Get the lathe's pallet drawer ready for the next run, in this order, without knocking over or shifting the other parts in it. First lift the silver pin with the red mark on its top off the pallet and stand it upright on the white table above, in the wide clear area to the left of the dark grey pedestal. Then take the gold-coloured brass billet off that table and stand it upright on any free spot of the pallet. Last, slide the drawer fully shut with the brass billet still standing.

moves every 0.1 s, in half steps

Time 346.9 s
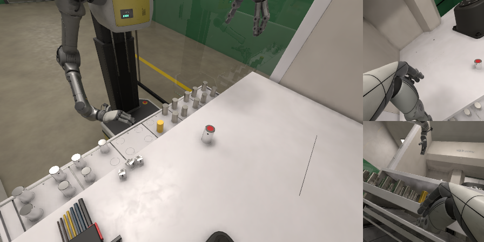C547 R451680408585553496550418471007t517539634i524562636m507563635r489563632e354629474 L557544411500600501427499568104t509510633i525388635m506387635r489387631e562500517

R531498472
R540498463
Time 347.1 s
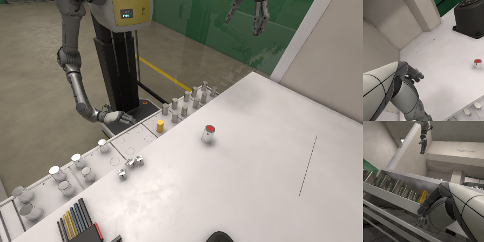C547 R453680406585553496549418471007t517539634i524562636m507562635r490555629e356630472 L557543411500600501427499568104t509510633i525388635m506387635r489387631e562500517

R556500447r499509503e534516444
R574504432r498513505e542518426
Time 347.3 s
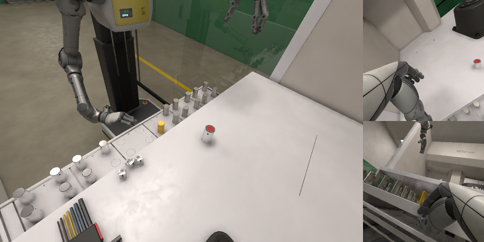C547 R456679404585552494549417472005t517539634i524562636m507557632r490550626e358631470 L556543413500600501427499568104t509510633i525388635m506387635r489387631e562500516

R584506421m500507504r498515506
R591506415505498504500m500509504r498517507
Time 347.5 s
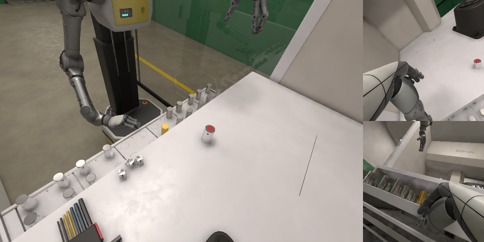C547 R463679398585552494548417472005t517539634i524562636m507557633r490550626e363633464 L557543412500600501427499568104t509510633i525388635m506387635r489387631e562500516

R590506417m499509504r498520507
R583504423m499508504r497522507
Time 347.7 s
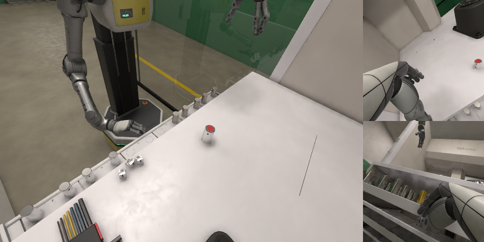C547 R469680392585552494549418471006t517539634i524562636m507560634r489553628e369634457 L557543412500600501427499568104t509510633i525388635m506387635r489387631e562500516

R576500431m499506503r496522506e561504420
R571494435m501500500r497519505e558498423
